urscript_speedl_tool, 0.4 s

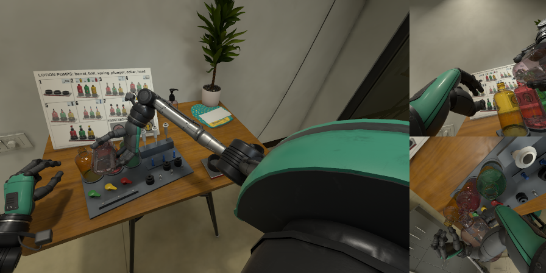R -275 418 389, -72 17 -67, 17 98 7, 51, tips 16 10 124, 21 75 125, 4 77 126, -12 78 122, -28 75 109. L -394 448 345, 9 35 93, 31 88 -36, 15, tips 15 -32 125, 24 -62 126, 6 -62 125, -10 -40 66, -22 -39 59. Base. Head -49 35. Camera 1312, 6 63 77, 100 -9 0

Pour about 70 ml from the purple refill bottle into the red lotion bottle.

speedl(in_tool([0.000, 0.000, 0.000, 0.00, 0.00, 0.00]), a=5) # right
rq_move(159) # right
set_thumb([0.000, 0.000, 0.000]) # right
set_index([0.000, 0.000, 0.000]) # right
set_middle([0.000, 0.000, 0.000]) # right
set_ring([0.000, 0.000, 0.000]) # right
set_little([0.000, 0.000, 0.000]) # right
speedl(in_tool([0.000, 0.000, 0.000, 0.00, 0.00, 0.00]), a=5) # left
rq_move(216) # left
set_thumb([0.000, 0.000, 0.000]) # left
set_index([0.000, 0.000, 0.000]) # left
set_middle([0.000, 0.000, 0.000]) # left
set_ring([0.000, 0.000, 0.000]) # left
set_little([0.000, 0.000, 0.000]) # left
set_base([0.000, 0.000, 0.000])
set_head([0.00, 0.00])
